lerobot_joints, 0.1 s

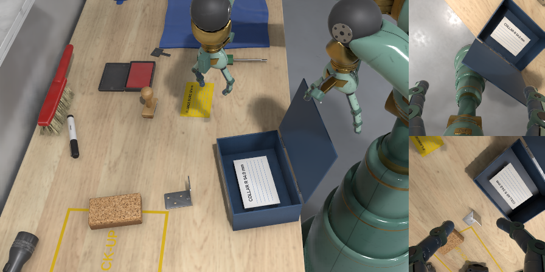R joints 91 58 -72 95 -89 107 109, 407 -258 244, 0 0 -100, -33 95 0, 39, tips 0 -26 96, 0 23 97. L joints 100 11 -69 90 -82 112 -7, 357 -32 312, 0 0 -100, 0 -100 0, 83, tips 0 50 96, 0 -49 97. Torso joints 475. Camera 818 217 847, -40 -50 -77, -75 66 -4
{"right_j1.pos": 91.2, "right_j2.pos": 57.5, "right_j3.pos": -72.5, "right_j4.pos": 95.2, "right_j5.pos": -88.9, "right_j6.pos": 106.6, "right_j7.pos": 108.7, "right_grip.pos": 46, "right_thumb_x.pos": 0.0, "right_thumb_y.pos": -26.4, "right_thumb_z.pos": 96.4, "right_index_x.pos": 0.0, "right_index_y.pos": 23.1, "right_index_z.pos": 96.8, "left_j1.pos": 100.1, "left_j2.pos": 10.8, "left_j3.pos": -68.9, "left_j4.pos": 90.5, "left_j5.pos": -81.6, "left_j6.pos": 112.3, "left_j7.pos": -7.3, "left_grip.pos": 100, "left_thumb_x.pos": 0.0, "left_thumb_y.pos": 49.7, "left_thumb_z.pos": 96.4, "left_index_x.pos": 0.0, "left_index_y.pos": -49.3, "left_index_z.pos": 96.7, "t1.pos": 474.8}

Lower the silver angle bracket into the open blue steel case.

{"right_j1.pos": 90.5, "right_j2.pos": 51.8, "right_j3.pos": -73.9, "right_j4.pos": 86.8, "right_j5.pos": -91.7, "right_j6.pos": 104.6, "right_j7.pos": 98.1, "right_grip.pos": 29, "right_thumb_x.pos": 0.0, "right_thumb_y.pos": -22.4, "right_thumb_z.pos": 96.4, "right_index_x.pos": 0.0, "right_index_y.pos": 22.1, "right_index_z.pos": 96.8, "left_j1.pos": 100.2, "left_j2.pos": 10.8, "left_j3.pos": -68.8, "left_j4.pos": 90.4, "left_j5.pos": -81.5, "left_j6.pos": 112.4, "left_j7.pos": -7.3, "left_grip.pos": 100, "left_thumb_x.pos": 0.0, "left_thumb_y.pos": 49.7, "left_thumb_z.pos": 96.4, "left_index_x.pos": 0.0, "left_index_y.pos": -49.3, "left_index_z.pos": 96.7, "t1.pos": 473.9}
